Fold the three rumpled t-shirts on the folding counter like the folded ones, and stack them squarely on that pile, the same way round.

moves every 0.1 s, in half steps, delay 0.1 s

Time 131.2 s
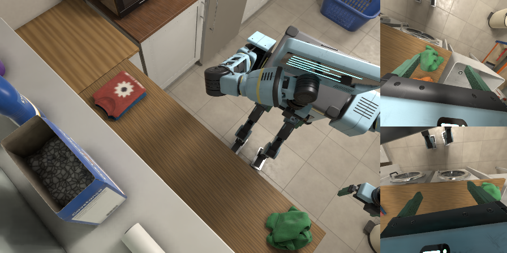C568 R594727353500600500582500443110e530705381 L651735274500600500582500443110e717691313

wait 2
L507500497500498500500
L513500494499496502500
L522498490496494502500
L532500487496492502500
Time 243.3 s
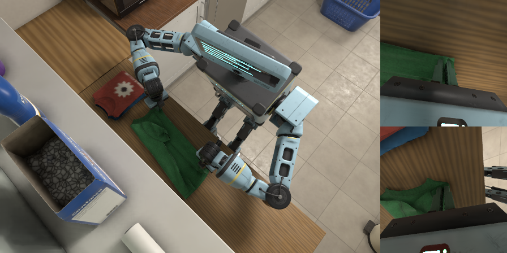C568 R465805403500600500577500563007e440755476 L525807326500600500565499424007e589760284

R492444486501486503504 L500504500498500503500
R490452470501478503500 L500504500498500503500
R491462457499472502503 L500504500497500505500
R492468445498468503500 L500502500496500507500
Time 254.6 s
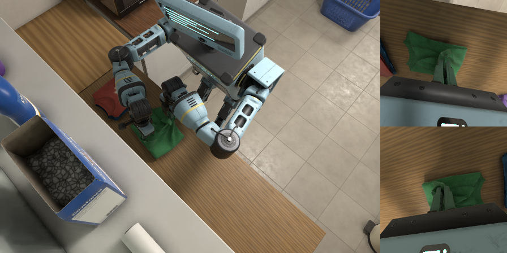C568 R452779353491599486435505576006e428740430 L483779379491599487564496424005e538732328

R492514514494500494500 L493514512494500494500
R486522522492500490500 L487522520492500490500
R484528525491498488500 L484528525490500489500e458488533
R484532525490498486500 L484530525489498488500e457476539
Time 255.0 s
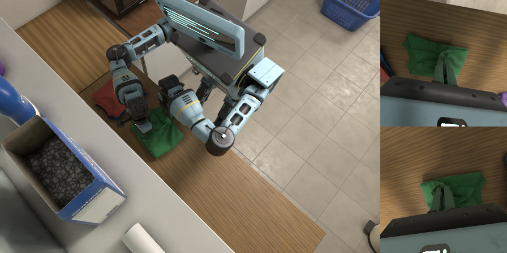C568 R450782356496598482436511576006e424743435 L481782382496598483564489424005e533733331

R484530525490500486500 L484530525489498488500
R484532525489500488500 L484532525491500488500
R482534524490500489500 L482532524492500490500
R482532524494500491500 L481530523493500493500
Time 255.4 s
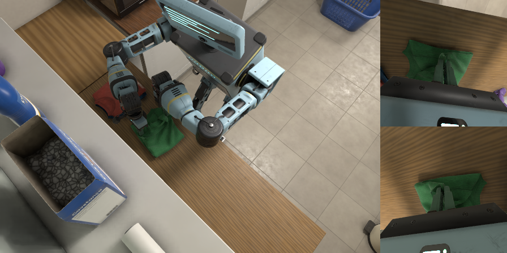C568 R446789362505596474437523574006e418751445 L477789387505597475563478426005e523731340

R482530524494500494500 L482530524494500494500
R482532524494500494500 L482532524494500494500
R481530523494500494500 L484532523493500496500e472510534
R484526518496498495500 L486526519495500497500
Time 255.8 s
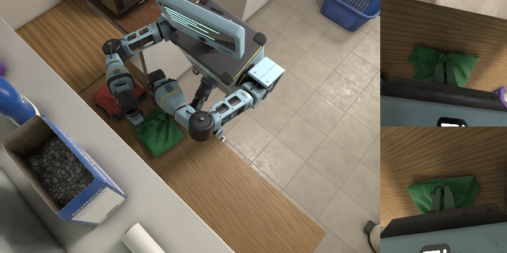C568 R443796367510595470438530573006e414757455 L473796392510595471562471427005e516734347

R489520514497498498500 L489518514497500498500
R496508507498500499500 L494510506
hold
hold
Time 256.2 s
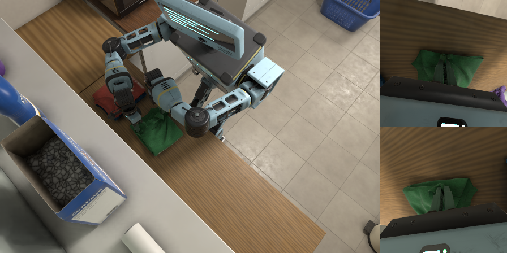C568 R440799369512594468438532572006e412760460 L471799395511594469562469428005e512736352

hold
R497510501 L499508502
R496516502500500500505 L498516503500500500514
R495514504 L496512507500500500507
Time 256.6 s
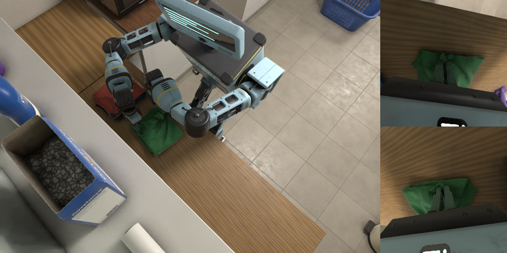C568 R440800370512594468438532572009e412760460 L471801395511594469562469428005e512736352

R494504506500500500512 L495504508500500500515
R493500507 L494500510
R494500510500500500511 L492500509500500500521
R494500510 L492500509
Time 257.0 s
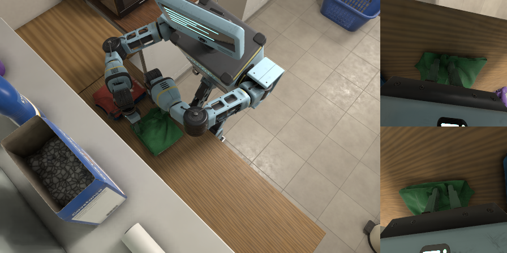C568 R439801371512594469438532572030e412761462 L470801396511594469562469428029e510737354

R495500508 L495500508
L497500505
R499500502
hold
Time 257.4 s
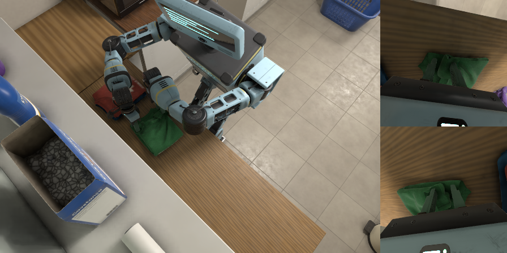C568 R438802372512594469438532572034e411761463 L469802398511594469562469428034e509737355

hold
R493488507500500500505 L492488509500500500505
R487474518 L484474518500500500506
R484458523 L485460521
R486450519500500500503 L488450516e495460520
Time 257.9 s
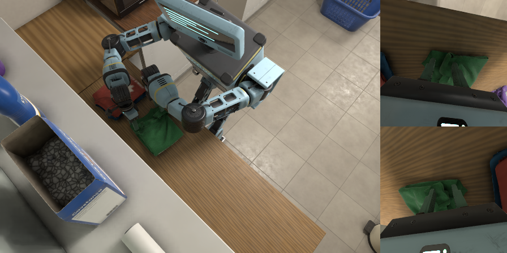C568 R436798375512594468438532572039e411760465 L466798400511594469562469428040e508736357

R499442502 L499442502e506442506
R512442484e500466477 L512442484500500500504e517432492
R523454470 L523454467
R528464459502500501503 L528464459502500501500
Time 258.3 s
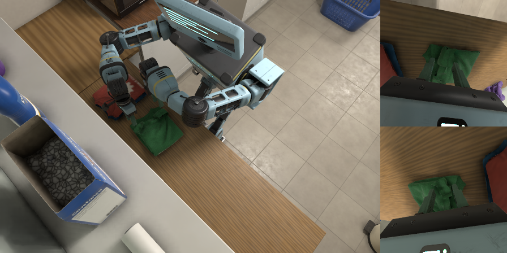C568 R436786374512594468438532572042e410754465 L467786399511594469562469428044e509726359

R533486459507500504500 L531486458508500503500e538488446
R531494461510500506500 L528494459511498505500
R531500461512500507500 L530500460512498507500
R533502459514498508500 L530502460514498508504
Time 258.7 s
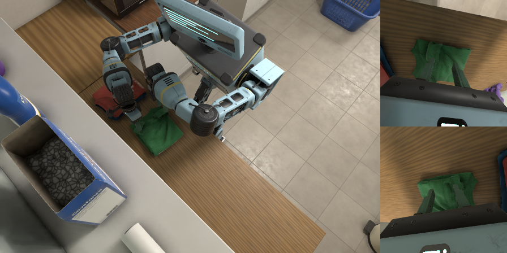C568 R443783366509596474437526573045e414750453 L474783390508596474563475426044e518722348

R536504457514498508500 L529504457514500508500
R537504455514500508503 L531506453512500507500
R538506453514500508500 L534508453512498507500
R540506452511498509500 L535510451513498506500
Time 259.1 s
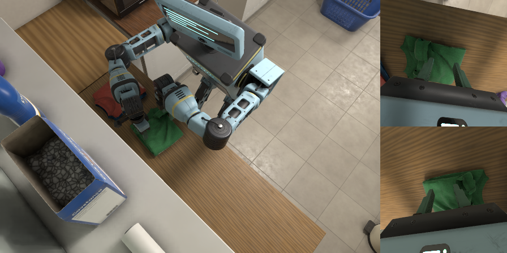C568 R451784356503599484436514575048e422747438 L480784381502599483564486425048e530724335

R543508449511498509500e560480434 L534510448513500506500e576514450
R543510449512500507500 L534510448512500507500
R536510457510500506500 L530508455510498506505
R528510470507500504505 L523510467507498504500
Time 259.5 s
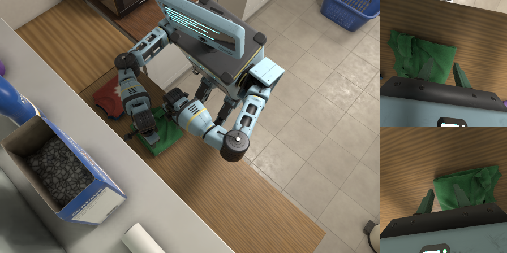C568 R460785346497600493434504575048e435743423 L488786370497600493565497424050e546728325

R514502485502500504500 L511504483503500502497
R503500495 L502502497
R498500499500500500497
hold
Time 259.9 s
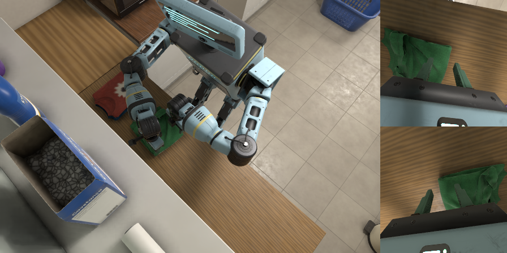C568 R463786343495600495434501575053e442742418 L490787367495600495566500425050e553730321

hold
hold
hold
R503508499502500504500 L504506498501500506500
R507516497506498509500 L509512496505500510500
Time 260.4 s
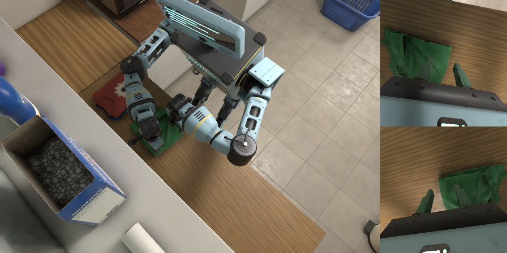C568 R463786343495600495434501575050e442742418 L490787367495600495566499425050e552730321

R510524495509498515500 L517522496508498517500
R511530493512500519500 L518528497510498522500
R508534495513500520500 L514532500509498524500
R506534499513498520500 L509532501510498522500
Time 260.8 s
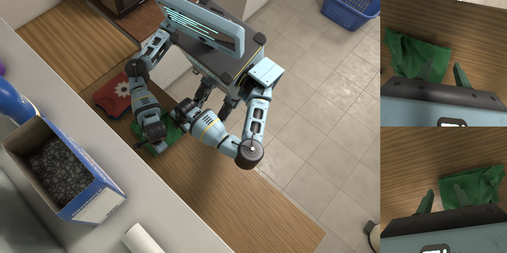C568 R465791342486599501434490575050e448743414 L493791367483599500566511425050e562735318

R502536501509500515500 L503534502507500516500
R499538502505500508500 L499536502504500509500
R497538501 L497538501
R497538501 L499538502e500516500
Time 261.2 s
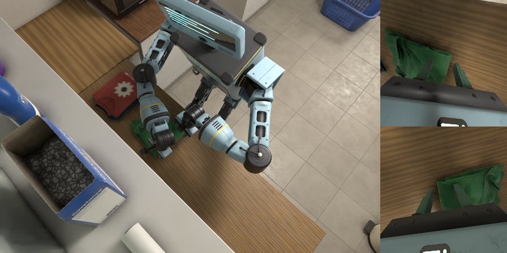C568 R465799342475596508436477573050e455746411 L494799367471596504564522427050e569742316

R499530502 L499530502
R499522502 L499522502
R499512502
hold
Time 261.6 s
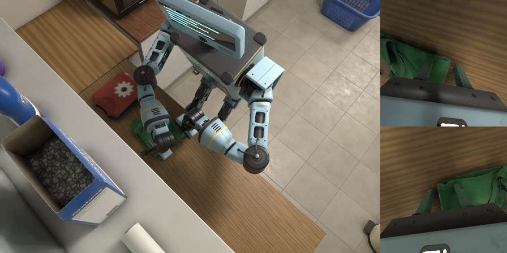C568 R465805342475596508436477573050e455749411 L494805367471596504564523427050e569745316

L500500500
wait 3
R500502500 L498502499
R498504499
R498506499 L499504502
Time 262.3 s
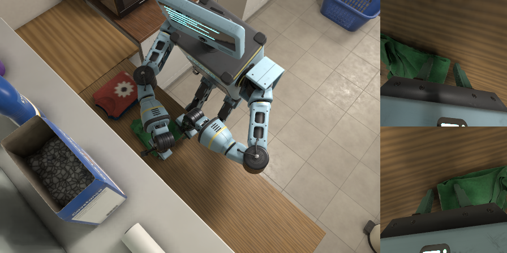C568 R465806342475596508436477573050e455749411 L494806367471596504564523427050e569745316

R500506500 L499504502
R499504502 L498504499
R499506502500500500492 L498504499500500500492
hold
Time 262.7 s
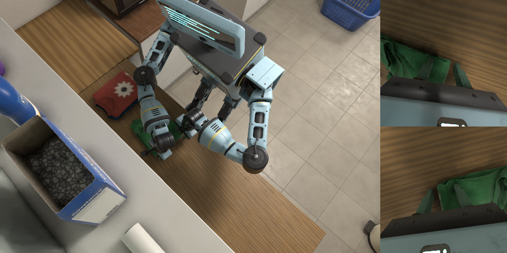C568 R465806342475596508436478573050e455750411 L493806367471596504564523427050e569746316

R496504502502500501490 L498502503500500500489
R495502504
R495502504500500500490 L496500502500500500490
R497502505500500500500 L496502502500500500490
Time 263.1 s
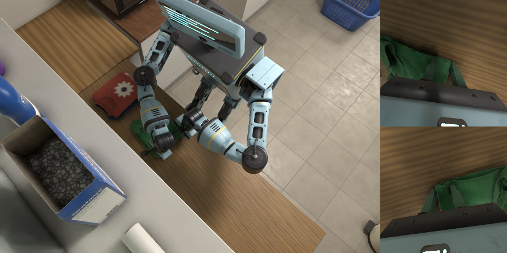C568 R464807342475596508436477573033e454750411 L493807368471596504564523427033e568746316

R498502503500500500490 L495504504500500500490
R498504503500500500490 L496504502500500500490
R499504502500500500492 L496502502500500500493
R496504502500500500492 L498502503500500500493
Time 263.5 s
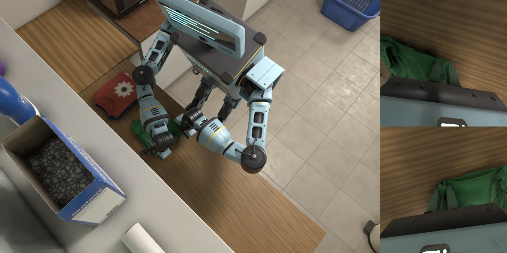C568 R464807343474596508436477573015e453750412 L492807368471596504564523427014e567746317

R496506502501500498495 L496504502
R496504502501500498495 L496504502
R496506502 L496504502
R496506502
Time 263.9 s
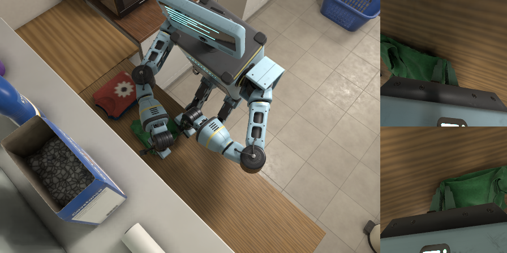C568 R464806344475596508436477573007e453750412 L492807369471596504564523427009e566747317

R496504502
hold
R497506501
hold
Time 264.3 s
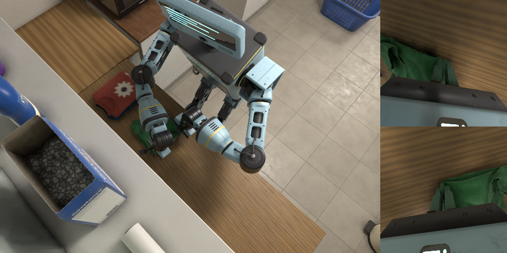C568 R463806344475596508435477573007e452750412 L492807369471596504564523427009e566747317

hold
R495494504 L497490505
R493480507 L494474510
R487464513498500499500 L489456514
R488448516 L485444517499500497500
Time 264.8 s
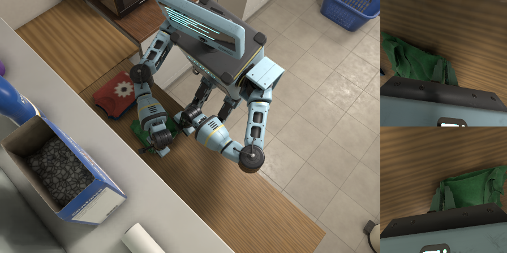C568 R462803345475596508436477573007e451749413 L491803370471596504564523427008e565745317

R486440519 L484440518
R484440518498500499500 L483440520498500499500
R481442519e470464519 L481440519498500499500
R480442521498500499500e471450520 L480440521497500498500e465456514
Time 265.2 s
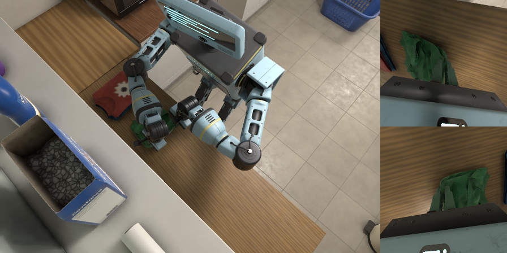C568 R459791349476597506435479573007e445743416 L487790374472596503565521427008e559739318

R481442523497500498500 L479442522496502495500
R480440521494502494500e472452530 L476440523495502497500
R478448524494502494500e470454533 L473448525494502494500
R476444523494502494500 L471446524494502494500
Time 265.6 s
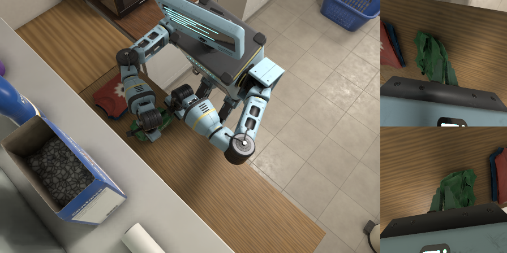C568 R454778353478598503435483574007e438734422 L482777379474597500565517426008e550729322

R475448525494502494500 L473446525494502494500
R472446523494502494500 L475444522493500496500
R472444523494502494500e476466535 L478444520492500495500
R473444521494502494500e481452538 L483444516492502495500e474460531
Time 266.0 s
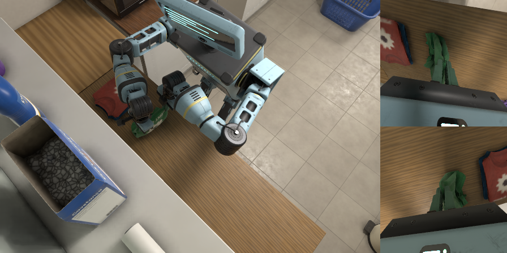C568 R449766358483598499435489576007e432727429 L477766384479598496565511424008e541721329

R474440519492508495500 L488442509492508495500
R474434515492514495500 L490434501492514495500
R473440514493518493500 L489440495493518493500
R472434511491518492500e495470523 L486434492492520495500
